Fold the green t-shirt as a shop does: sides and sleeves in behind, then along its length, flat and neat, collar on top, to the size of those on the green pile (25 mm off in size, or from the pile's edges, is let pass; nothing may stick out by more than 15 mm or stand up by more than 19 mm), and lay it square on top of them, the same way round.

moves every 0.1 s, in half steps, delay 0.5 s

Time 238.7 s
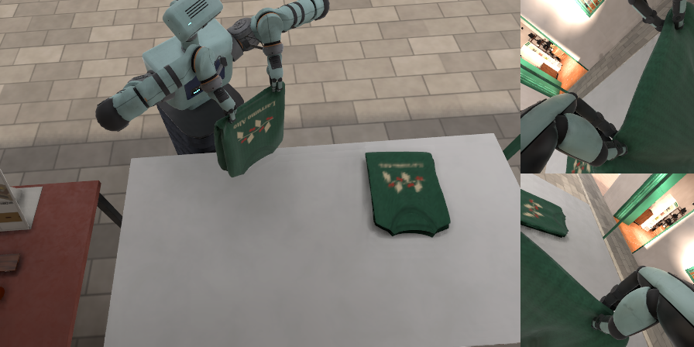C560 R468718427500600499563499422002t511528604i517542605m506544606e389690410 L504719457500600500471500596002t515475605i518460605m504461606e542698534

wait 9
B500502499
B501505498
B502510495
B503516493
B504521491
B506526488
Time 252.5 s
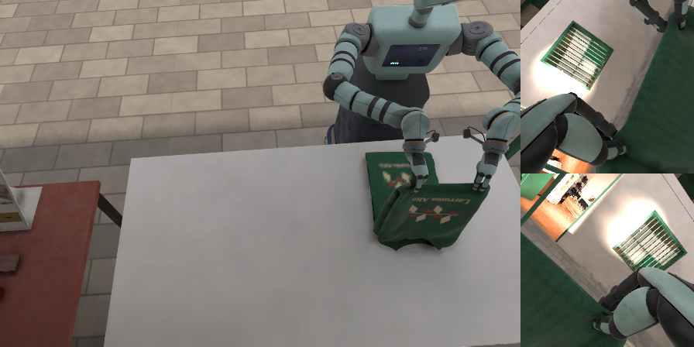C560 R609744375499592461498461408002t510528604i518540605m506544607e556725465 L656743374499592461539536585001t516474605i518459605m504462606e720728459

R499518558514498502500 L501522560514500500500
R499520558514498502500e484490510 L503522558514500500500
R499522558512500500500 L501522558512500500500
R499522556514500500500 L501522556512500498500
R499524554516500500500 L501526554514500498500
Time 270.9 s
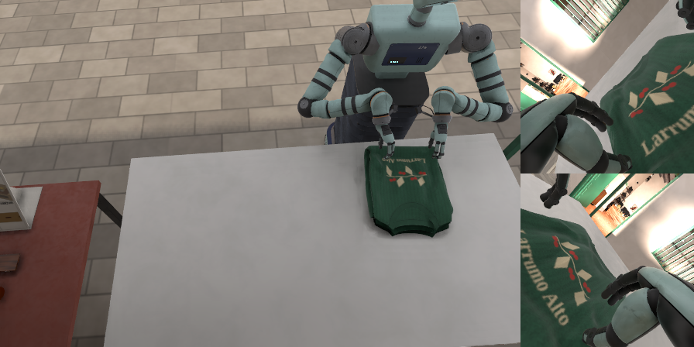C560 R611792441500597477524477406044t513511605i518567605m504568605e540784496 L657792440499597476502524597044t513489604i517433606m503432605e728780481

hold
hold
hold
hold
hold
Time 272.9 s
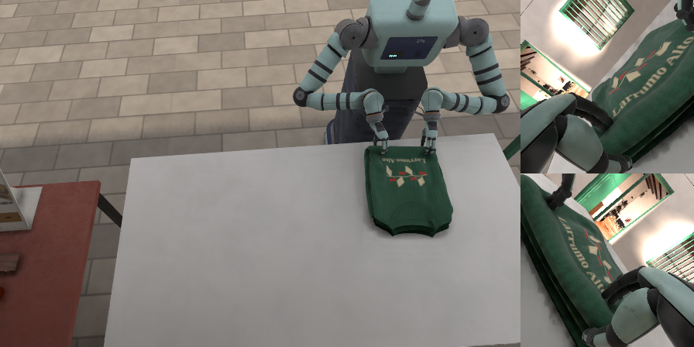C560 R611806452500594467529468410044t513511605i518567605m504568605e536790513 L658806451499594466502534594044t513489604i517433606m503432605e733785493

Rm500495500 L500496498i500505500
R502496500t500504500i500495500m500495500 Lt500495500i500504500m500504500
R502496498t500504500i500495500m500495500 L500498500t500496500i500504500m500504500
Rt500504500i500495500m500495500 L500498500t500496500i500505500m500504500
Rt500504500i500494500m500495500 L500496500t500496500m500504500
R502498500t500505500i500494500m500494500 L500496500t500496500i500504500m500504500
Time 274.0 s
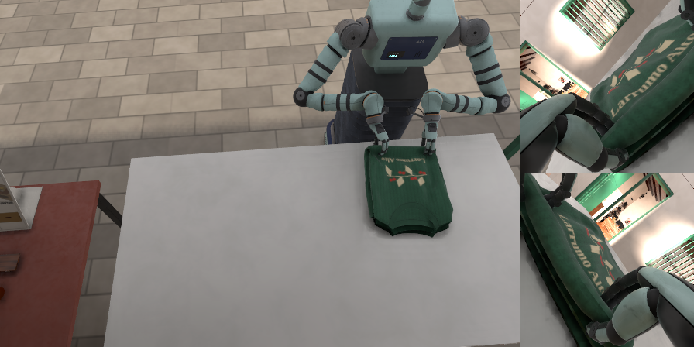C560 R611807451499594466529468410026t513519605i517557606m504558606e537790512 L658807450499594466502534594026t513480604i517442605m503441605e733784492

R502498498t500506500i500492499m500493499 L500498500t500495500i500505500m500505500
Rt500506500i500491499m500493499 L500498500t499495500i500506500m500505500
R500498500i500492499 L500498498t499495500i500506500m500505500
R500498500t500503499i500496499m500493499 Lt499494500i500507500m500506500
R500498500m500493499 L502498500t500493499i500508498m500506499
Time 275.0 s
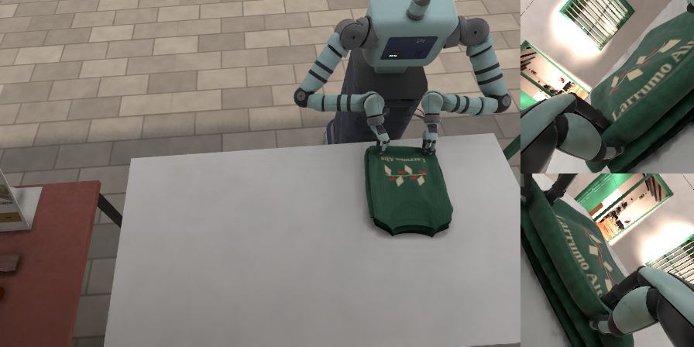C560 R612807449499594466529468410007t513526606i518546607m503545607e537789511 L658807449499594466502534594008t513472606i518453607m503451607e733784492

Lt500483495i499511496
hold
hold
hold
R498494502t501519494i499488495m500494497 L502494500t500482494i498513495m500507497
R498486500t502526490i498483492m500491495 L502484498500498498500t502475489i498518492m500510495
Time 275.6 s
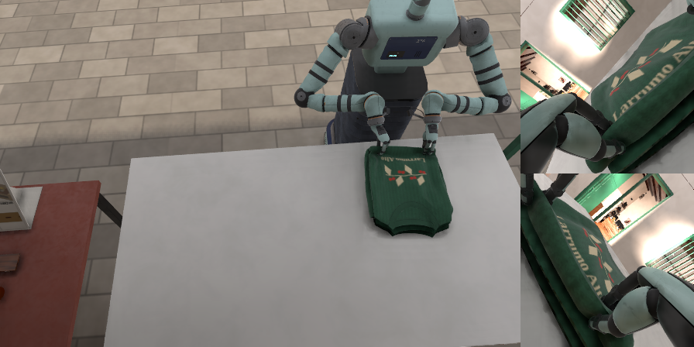C560 R612807449499594466529468410005t513527606i518544606m504544606e538790511 L658807448499594466502534594005t514471606i518455606m504453606e733783491

R498472494502500500500t503529488i497481491m500490495e498482482 L500470492502498498500t502471487i498520491m500511494e494490488
R500456488506500498500 L500458488508500500500e494480480
R500442482510500500500t503529488i497480491 L500444482512500500500e490476476
R500432478514500500500 L500432476512500500500m502510495e484474470
R500422470514500500500 L500420470512500500500e481464464
R499416464514500500500t503530487 L502414466512500500500e479454460
R501408460514500500500m503489494 L501410462514500500500e479444458
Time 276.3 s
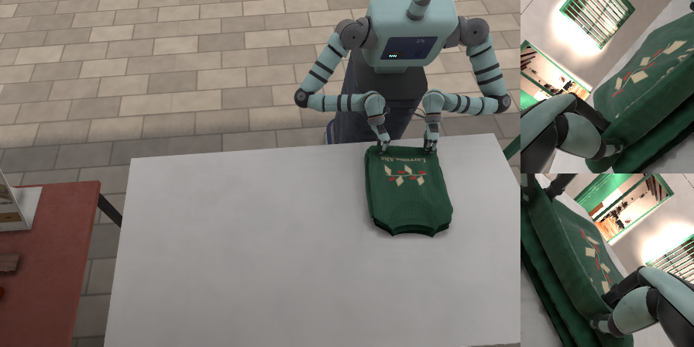C560 R612804448499594467529468410004t513527605i519544606m503544606e537788509 L658804447500594467502533594003t513470605i517455606m503454606e732783490

R501406460512500500500 L499408460514500500500
R499404462510500500500 L499406462510500500500
R499404464510500500500 L499404464508500500500
R500406466510500500500 L500404466508500500500
R500406468508500500500 L502404468508500500500i499520491
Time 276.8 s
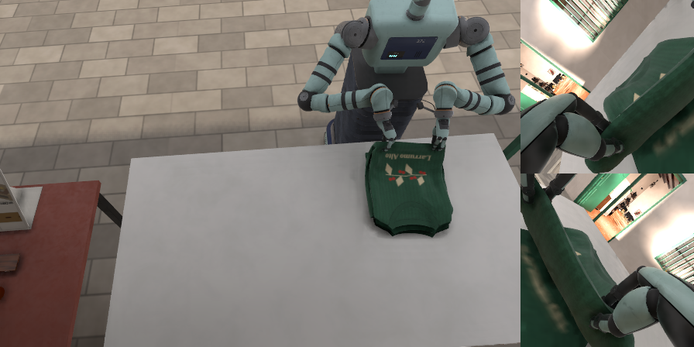C560 R612786441500598478529479406004t513527605i518543606m502544606e540777495 L658785440500598478502522598003t513470605i517455606m503454606e728774482

R500406474506500500500 L502406474506500500500e478434480
R500406480504498500500 L500406480504500500500e476436484
R500408490502498500500 L500408490504500502500e480434490
R500410498502500500500 L500410500504500500500e490424496
R502416508504500500500 L500416510504500500500e496418502
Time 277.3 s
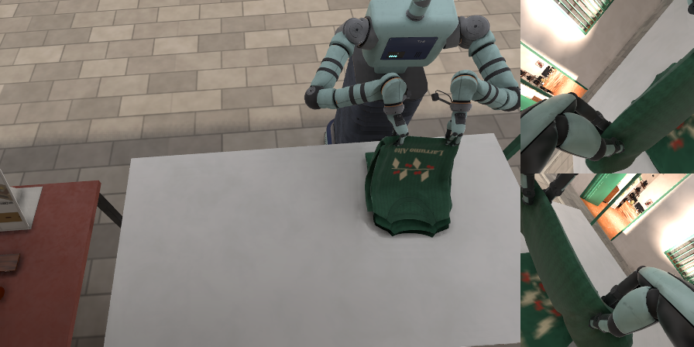C560 R611761430500599489529490405004t513527606i518543606m508544606e545756482 L657760429500599489502511599003t513470605i517455606m503455606e722754472

R502424514504500500500 L502424514
R500432518 L502432518502500500500
R500444522504500500500 L500444522504500500500
R500456524504500500500e508464502 L500456526504500502500
R498466522504500500500e504478502 L502466524504500502500e506458514
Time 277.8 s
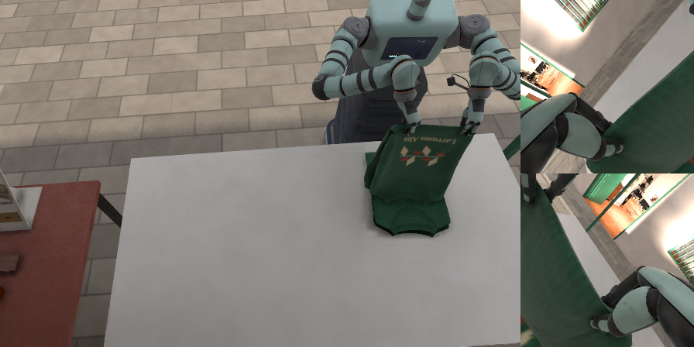C560 R611736425500600494529495405004t513527606i518543606m508544606e550736476 L657736424501600495502505600003t513471606i517455606m503455606e718733468

R500482516 L500480514504500500500
L500492506
R500498502 L500498504500500500500
hold
hold
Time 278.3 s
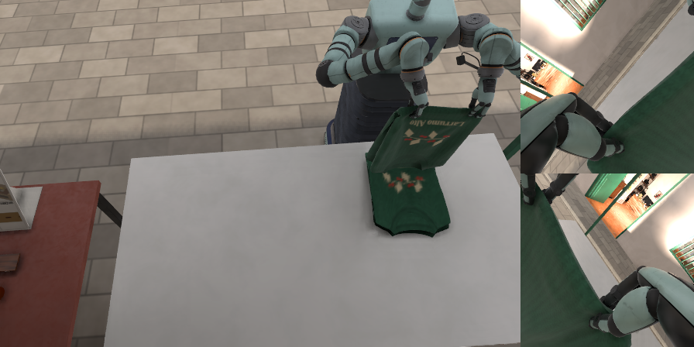C560 R611720430500600498529498404004t513527606i518543606m508544606e552722477 L657720428500600498502502600003t513471606i517455606m503455606e718716471

hold
hold
hold
hold
hold
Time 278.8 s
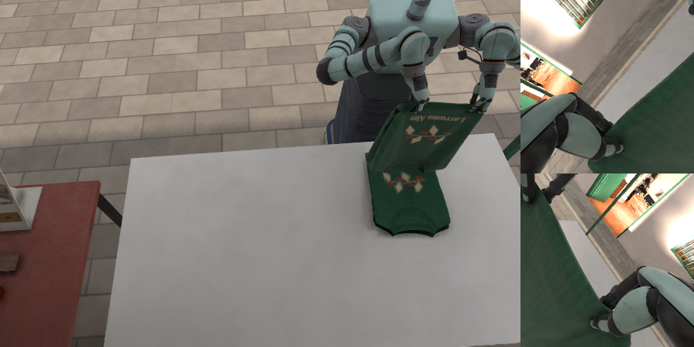C560 R611718431500600499529499404004t513527606i518543606m508544606e551720477 L658718430500600500502500600003t513471606i517456606m503455606e719712472

hold
hold
hold
hold
hold
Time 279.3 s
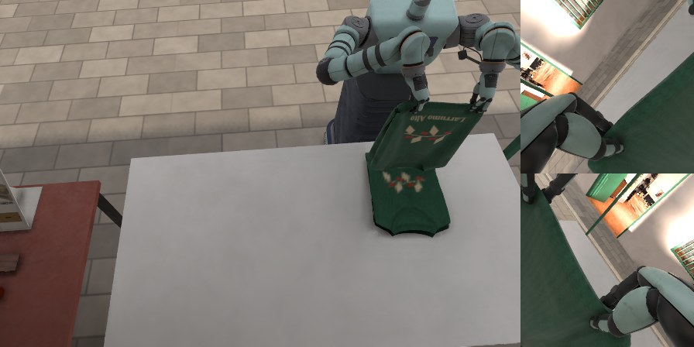C560 R611718431500600499529499404004t513527606i518543606m508544606e551720477 L658718430500600500502500600003t513471606i517456606m503455606e719712472

hold
hold
hold
B501499499
B504496492
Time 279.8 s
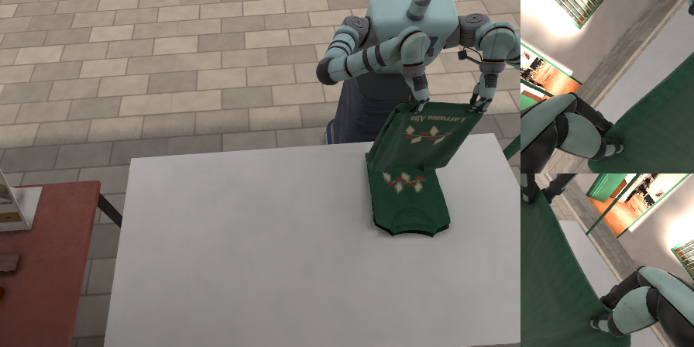C560 R611718431500600499529499404004t513527606i518543606m508544606e551720477 L658718430500600500502500600003t513471606i517456606m503455606e719712472

B510491482
B516485470
B522479459
Ri497481491 B527473450
B532468442
B535465434
R498494506500500500500 B537462428
B539460425
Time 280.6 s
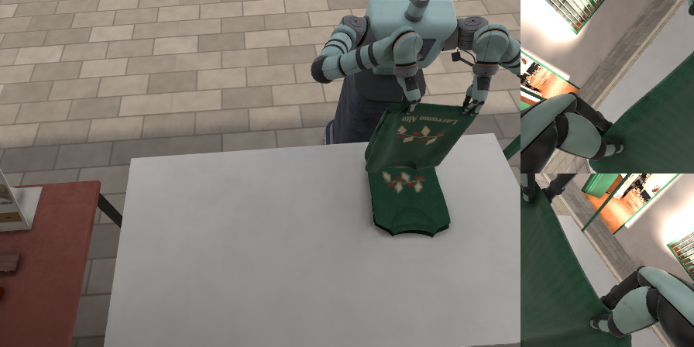C560 R602717430500600499524499403004t513527606i518543606m508544606e543720478 L648717426500600499507501600003t513471606i517455606m503455606e710712464

B541459423
B541458423
L498496504 B539459425
B537461429
B535465434
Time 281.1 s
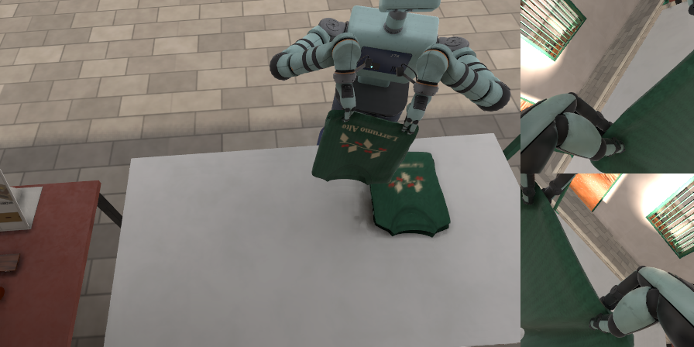C560 R552718425500600500501500400004t512527606i519542605m508544606e507720487 L596718411500600500530500595003t514471606i517455606m503455606e667712435

B532469441
B527473450
B522478459
B516484469
B510491481
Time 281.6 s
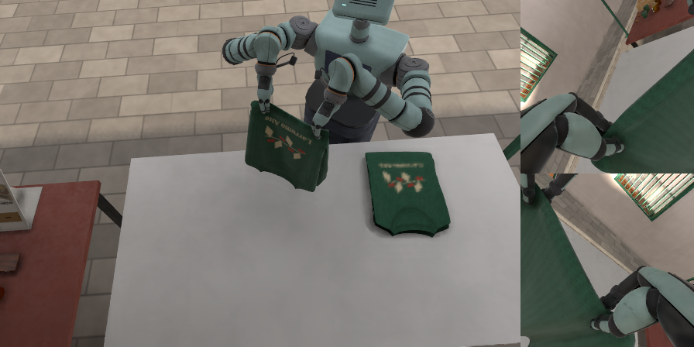C560 R491718437500600500473500404004t511527605i519542605m508544606e467720509 L529718411500600500556500583003t514471606i517455606m503455606e605712414

B504496493
hold
hold
hold
hold
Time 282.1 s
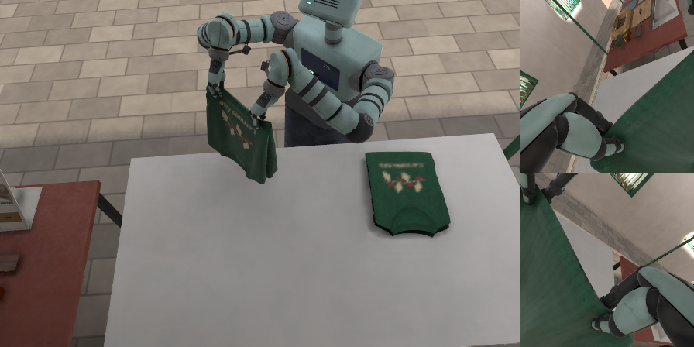C560 R456718454500600500456500410003t511527605i519541605m508544606e445719529 L489718422500600500570500572003t515471606i517455606m503456605e565712410

hold
hold
hold
hold
hold
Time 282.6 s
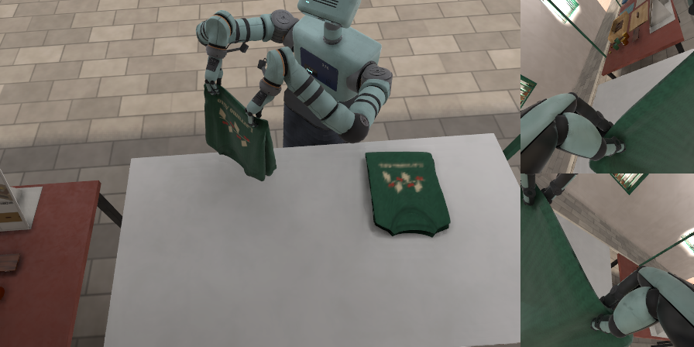C560 R456717455500600500455500411003t511527605i519541605m508544606e444720530 L488717422500600500571500571003t515471606i517455606m503456605e561712410

hold
hold
hold
hold
hold
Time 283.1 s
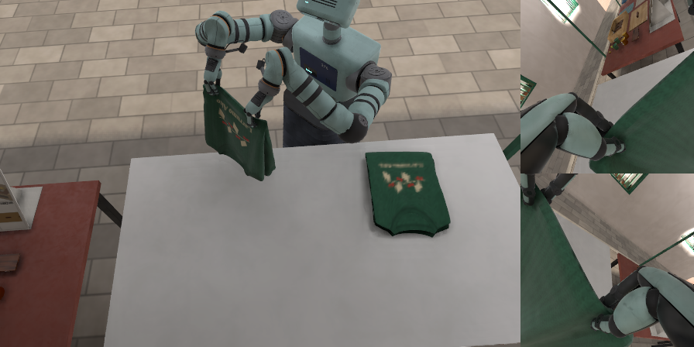C560 R455718455500600500455500411003t511527605i519541605m508544606e444720530 L488718422500600500571500571003t515471606i517455606m503456605e561712410

hold
hold
hold
hold
hold
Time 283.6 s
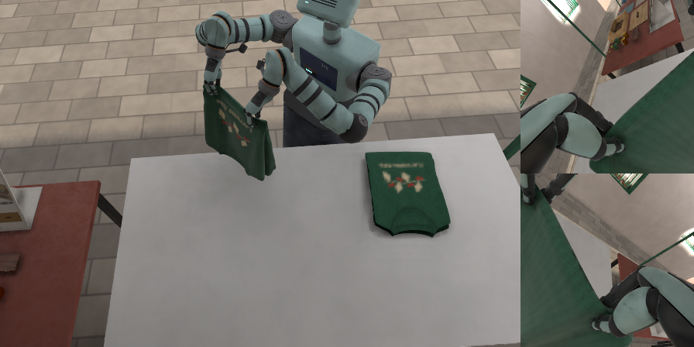C560 R455718455500600500455500411003t511527605i519541605m508544606e444720530 L487718422500600500571500571003t515471606i517455606m503456605e561712410

hold
hold
hold
hold
hold
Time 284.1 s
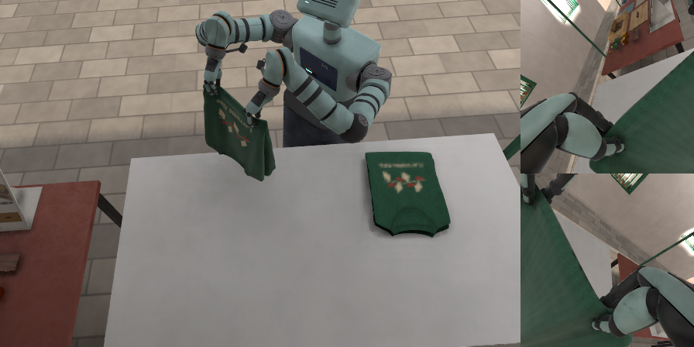C560 R455718455500600500455500411003t511527605i519541605m508544606e444720530 L488718422500600500571500571003t515471606i517455606m503456605e561712410

hold
hold
Re500496502
Re498476520
Re499456536
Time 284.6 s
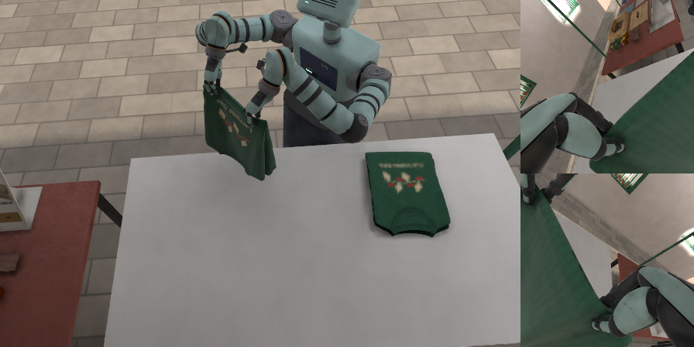C560 R455718455500600500455500411003t511527605i519541605m508544606e444720530 L488718422500600500571500571003t515471606i517455606m503456605e561712410

Re503448538 Le496504500
R502496502e507448538
Re511448536
R504494502e514448532
R516498498500502500500e514464514 L512500496500502500500
R532500492498504502500 L526502486498506502500
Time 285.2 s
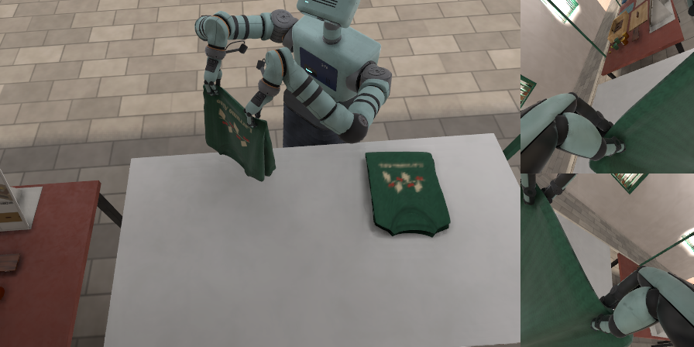C560 R455718455500600500455500411003t510527605i519541605m508544606e444714534 L487718422500600500571500571003t515471606i517455606m503456605e561712410

R546502485498504502500 L536504477498508504500
R554502483498506504500 L542504475498510504500
R560506483498508504500 L546506473498512502500
R566506481498508504500 L548506471498512502500e538544477
R570506479498506504500 L552506469498512504500
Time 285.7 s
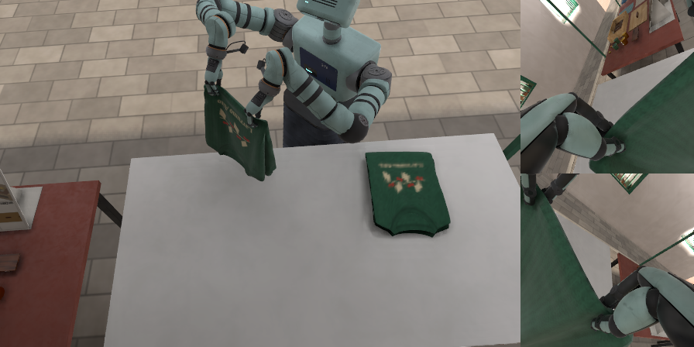C560 R456718455500600500454500411003t510527605i519541605m508544606e447700542 L488718422500600500571500570003t515471606i517455606m503456605e562712410

R574508479498506504500 L554508467498514504500
R576508479498508504500 L556508465498516502500
R578508477498510504500 L557508463498516502500
R578508477498510504500 L558510465498514504500e548552489
R580508477496508504500 L558510465498514504500e544552493
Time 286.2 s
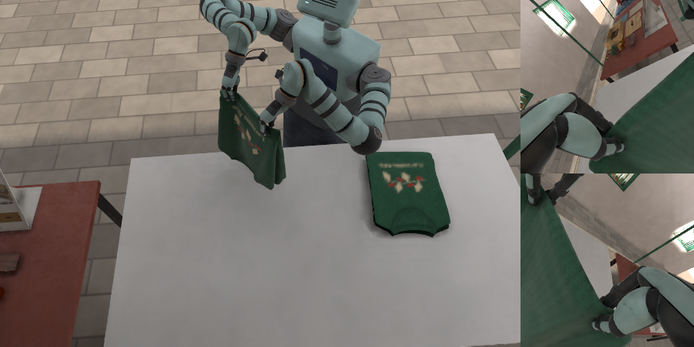C560 R470720449496600498449497414003t510527605i518541605m508545606e452695536 L499720415496600498578504563002t515471606i517455606m503456605e573720403

R578508477496508504500 L557508463498514502500e544546497
R578508479498508504500m496489494 L558508465496514502500e542544499
R576508479498508504500 L556508467496514504500e538544501
R574508479496508504500 L552508467498514504500e532542504
R570506481496508504500 L550506469498514502500e528536506
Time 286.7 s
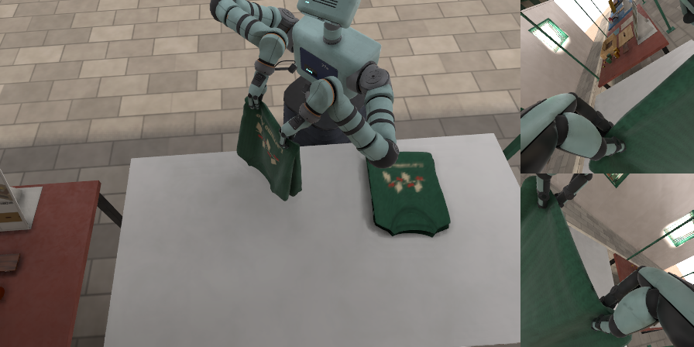C560 R491723442492600498442493419003t510527605i518541605m508545606e464688523 L514723404491600497585509551002t515471606i517455606m503456605e588732399

R566508483498508504500m503488494 L548508471496514502500e524532508
R560506485498506504500 L544506475496512502500e520530508
R554504487496506504500 L540506477498510502500e516524506
R548506489498506502500i497482491 L534504480498508500500e514520504
R542504489498504502500e552504483 L530504482498508500500e510516504
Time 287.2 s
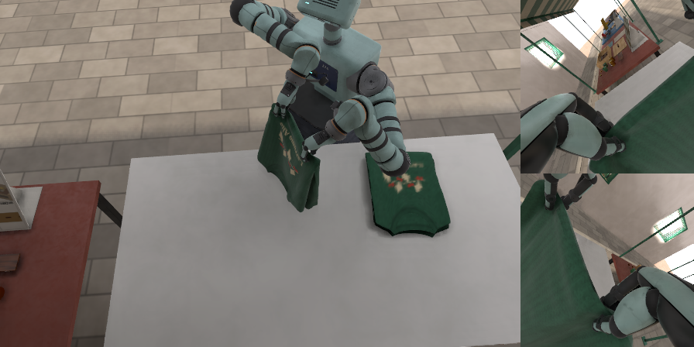C560 R512727435487599496436489424003t508527605i518541605m501545606e482683510 L529727393486599496591514539002t516471606i517455606m503456605e600745399

R524514496498506498500e540498491 L514514490500508498500t500471487
R506530502500510496500e528496498 L496528498500508496500
R488536504500512494500e516498500 L476534500500508494500
R476534502500514492500e500504496 L462534499500508492500
R466532500500514492500 L454534497502508492500
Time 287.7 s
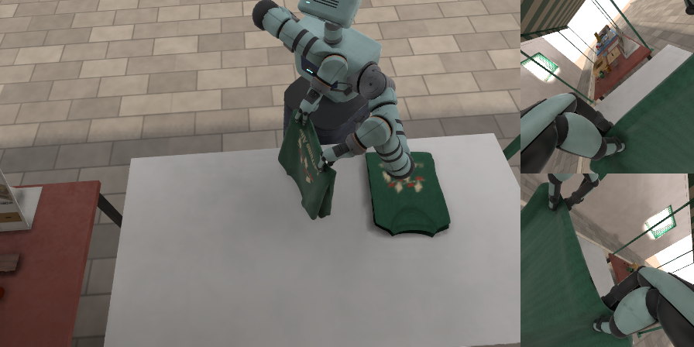C560 R528729429483599496431486429003t508527605i518541605m501544607e500682503 L541729385483598496594517528002t516471606i517455606m503456605e606752400

R460534501500514494500 L448536495502508494500
R456538501502514494500 L444538495500508494500
R454538499500514494500 L442538497500508494500
R450540499500512494500 L438540497500508494500e432526513
R448544499500512492500 L434542497500508494500e426526517
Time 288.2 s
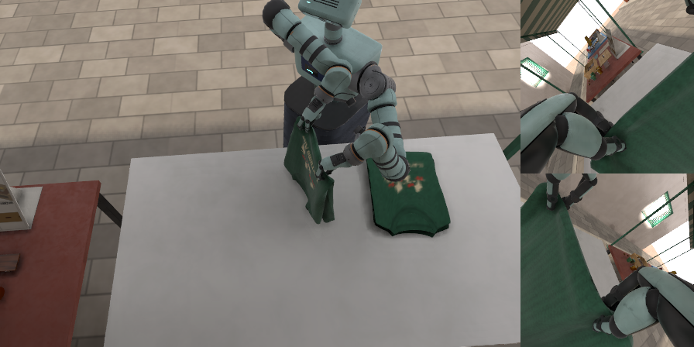C560 R529738428487599497424488436003t508527605i518541605m501544607e506681502 L538738383487599497597513520002t516470606i517455606m503456605e602758401

R442546497500510494500 L434544497500504494500e430524521
R438546497500508494500 L436544495498502494500e434522525
R438548497502506494500 L436548497498500494500e438520527
R436550497502506494500 L436548497500498494500e440518527
R434550497500506494500 L436550495500500494500
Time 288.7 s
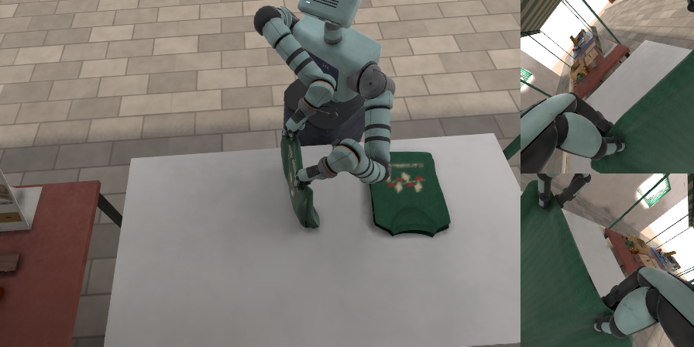C560 R517749427493600499416494446003t508527605i518541605m501544606e498686500 L523749381493600500599507513002t516471606i517455606m503456605e588764403

R436550497500504494500 L438550495498500494500
R456532499500502496500 L458532499
R484510502
hold
L504494504
